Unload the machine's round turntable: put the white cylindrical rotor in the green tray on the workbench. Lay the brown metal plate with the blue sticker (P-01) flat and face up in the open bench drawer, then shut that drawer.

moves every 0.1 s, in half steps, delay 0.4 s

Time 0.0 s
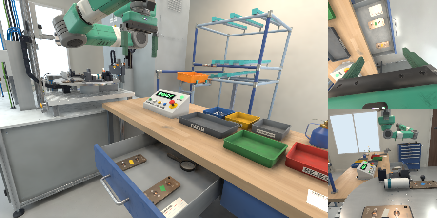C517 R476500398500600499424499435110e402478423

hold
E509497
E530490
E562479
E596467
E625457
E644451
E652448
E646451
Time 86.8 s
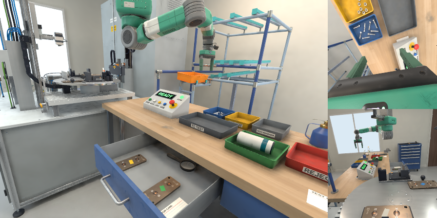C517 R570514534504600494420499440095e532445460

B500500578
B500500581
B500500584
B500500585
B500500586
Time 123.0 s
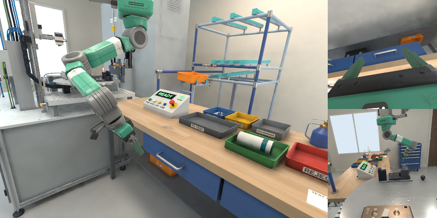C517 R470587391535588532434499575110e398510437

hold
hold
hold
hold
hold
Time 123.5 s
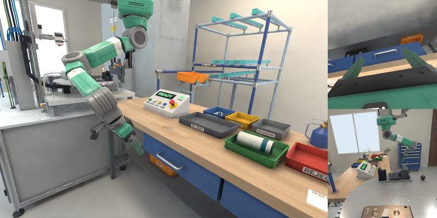C517 R470588391535588532434499575110e398510437

done
